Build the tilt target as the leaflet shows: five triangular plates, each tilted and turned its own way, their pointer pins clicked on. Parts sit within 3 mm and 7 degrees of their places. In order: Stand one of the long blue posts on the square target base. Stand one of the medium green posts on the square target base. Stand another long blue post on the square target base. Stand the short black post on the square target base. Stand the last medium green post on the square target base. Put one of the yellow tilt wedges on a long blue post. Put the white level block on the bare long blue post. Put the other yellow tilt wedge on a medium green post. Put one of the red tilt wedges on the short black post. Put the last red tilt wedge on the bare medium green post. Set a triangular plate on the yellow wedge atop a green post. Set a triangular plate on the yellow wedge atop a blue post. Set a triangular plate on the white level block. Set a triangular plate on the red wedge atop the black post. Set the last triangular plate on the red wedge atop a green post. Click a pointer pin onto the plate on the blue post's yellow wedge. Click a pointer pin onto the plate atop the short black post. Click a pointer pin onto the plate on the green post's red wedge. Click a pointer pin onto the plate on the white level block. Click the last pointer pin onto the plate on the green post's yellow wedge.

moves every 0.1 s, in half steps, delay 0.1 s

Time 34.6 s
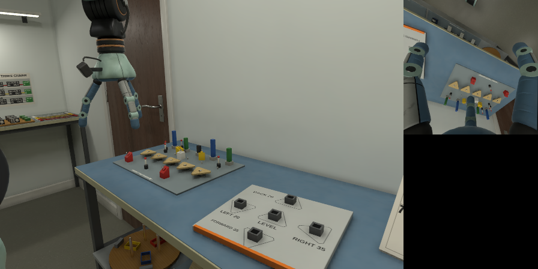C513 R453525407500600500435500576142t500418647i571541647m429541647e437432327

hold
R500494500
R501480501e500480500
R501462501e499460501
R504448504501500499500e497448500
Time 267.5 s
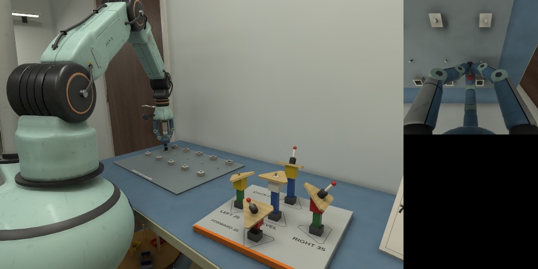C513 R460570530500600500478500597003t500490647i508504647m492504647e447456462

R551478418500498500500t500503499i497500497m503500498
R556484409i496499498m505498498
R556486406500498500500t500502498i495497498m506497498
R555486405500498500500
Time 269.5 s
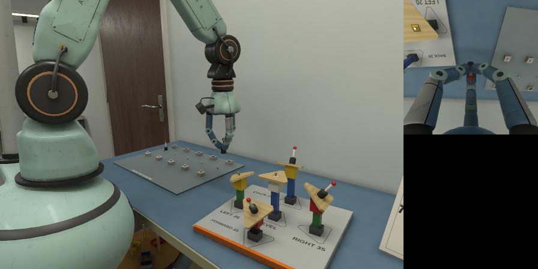C513 R518550429499600503469497595003t500490646i508505647m493505647e464423405

R556484406499498499500
R556486406
R556486406497496500500
R558486408
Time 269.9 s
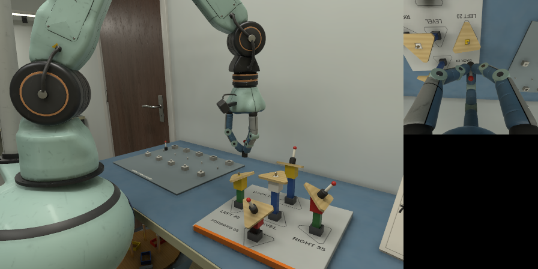C513 R530546408500600504467497594003t500490646i508505647m493505647e468423397

R553490412499498499500
R546498422
R532510448
R517520472
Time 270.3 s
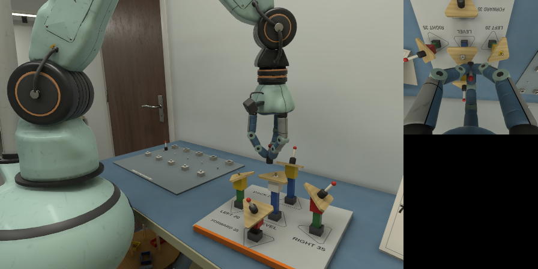C513 R540545390500600504465497594003t500490646i508505647m493505647e473425391

R507516490
R503506497
hold
hold
R501504501
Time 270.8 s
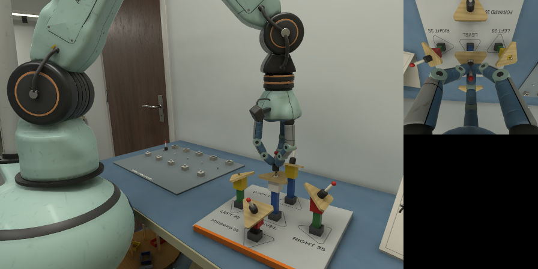C513 R541548388500600503465497594003t500490646i508505647m493505647e477427389

R503506503
R503504503
hold
hold
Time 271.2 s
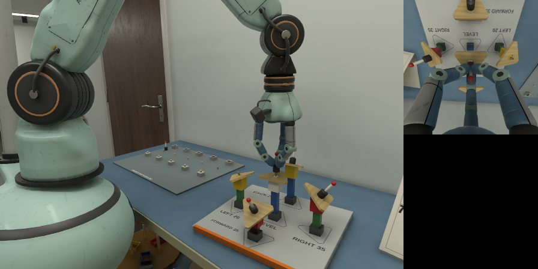C513 R542548388500600503465497594003t500490646i508505647m493505647e477427389

R499500501
hold
R500502503
R500504500
R500506500
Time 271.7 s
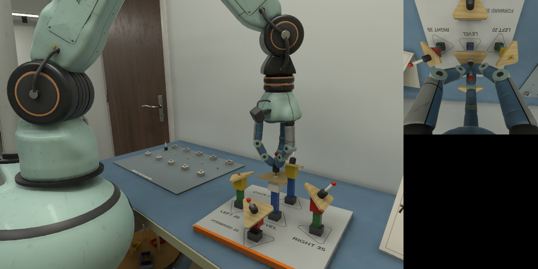C513 R542549389500600503465497594003t500490646i508505647m493505647e477427389

R499508501
R499506501
Rt500499500i499499500m500498499
Rt500499501i498498500m500497499
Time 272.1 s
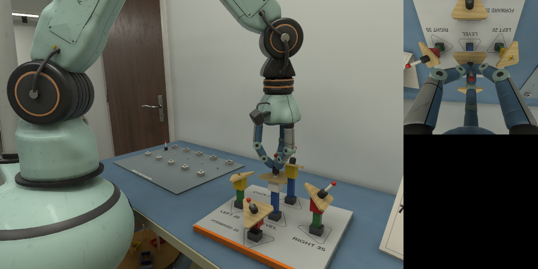C513 R541550389500600503465497594002t500491646i508505647m493505647e478427389

Ri497498500m501496498
Rt500500501i496498499m502496497
R500506500t500502500i495499499m504496497
R500508500t500503499i495499498m505497497
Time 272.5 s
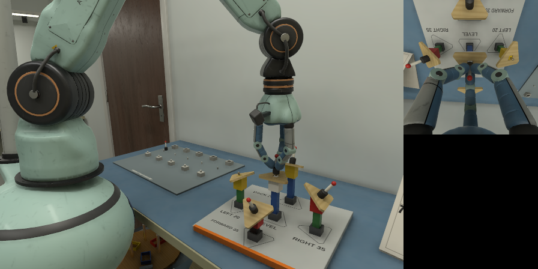C513 R541550389500600503465497594003t500489648i507504647m491503647e478427390

R500512500
R501514499
R501514499t500502499i501500500m502501501
R500514500t500503498i501501499m504502501
